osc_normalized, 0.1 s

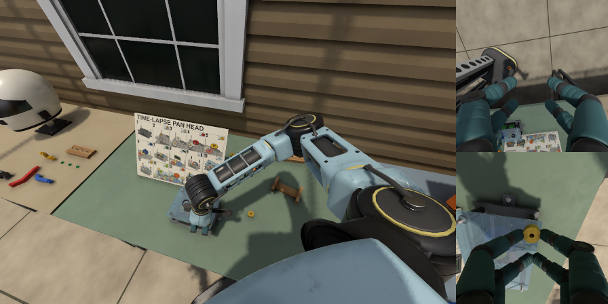R 338 -62 88, 6 9 -99, -80 59 0, 18, tips 19 -17 130, 19 17 130, -19 7 127, -19 -5 126. L 236 472 371, 0 0 -100, 82 57 0, 40, tips 19 28 131, 19 -28 131, -19 -28 131, -19 27 131. Base. Head -30 48. Camera 119 -39 675, 58 -33 -74, -50 -87 0

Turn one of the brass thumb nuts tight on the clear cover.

[0.006, -0.017, 0.000, 0.002, -0.001, -0.217, 0.94, 0.000, 0.000, 0.000, 0.000, 0.000, 0.000, 0.000, 0.000, 0.000, 0.000, 0.000, 0.000, 0.000, 0.000, 0.000, 0.000, 0.000, 0.000, 0.28, 0.000, 0.000, 0.000, 0.000, 0.000, 0.000, 0.000, 0.000, 0.000, 0.000, 0.000, 0.000, 0.000, 0.000, 0.000, 0.000, 0.000]
